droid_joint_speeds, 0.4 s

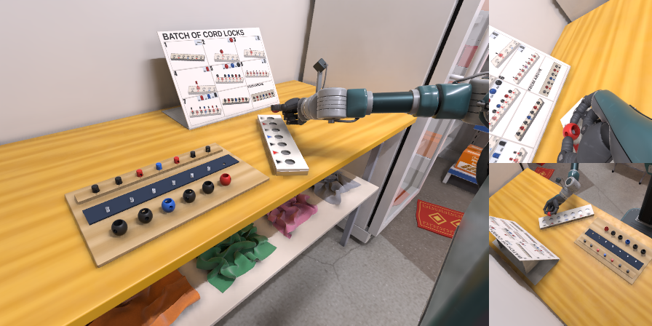R joints 55 79 -68 110 -164 50 -6, 618 -389 70, 89 33 -31, 22 -92 -33, 10, tips 18 29 107, 18 64 108, 6 44 65, -10 42 57, -22 41 53. Torso joints 529. Base. Camera 138 249 367, 57 -62 -53, -71 -70 4

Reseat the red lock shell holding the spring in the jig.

[0.09, -0.02, 0.08, -0.06, 0.60, 0.06, -0.03, 1.00, 0.000, 0.000, 0.000, 0.000, 0.000, 0.000, 0.000, 0.000, 0.000, 0.000, 0.000, 0.000, 0.000, 0.000, 0.000, 0.000, 0.000, 0.000, 0.000]
